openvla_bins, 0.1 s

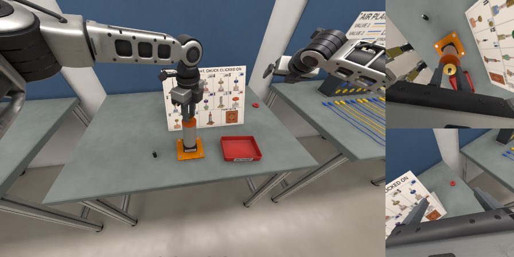R 349 -202 504, 22 -8 97, 96 22 -20, 110. L -14 -46 468, 0 70 71, 58 -58 57, 29. Base. Head 0 46. Camera 509, 0 -70 -72

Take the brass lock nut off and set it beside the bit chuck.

128 128 128 128 128 128 255 128 128 128 128 103 102 39 128 128 128 128 128
